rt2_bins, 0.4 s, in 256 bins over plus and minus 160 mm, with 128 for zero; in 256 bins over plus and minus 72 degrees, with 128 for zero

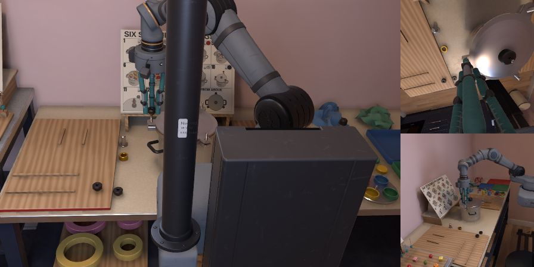R 558 206 212, 0 0 -100, 49 -87 0, 28. Base. Camera -600 219 864, 83 -12 -54, -11 -99 7

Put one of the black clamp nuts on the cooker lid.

0 129 128 126 128 128 128 208 128 128 128
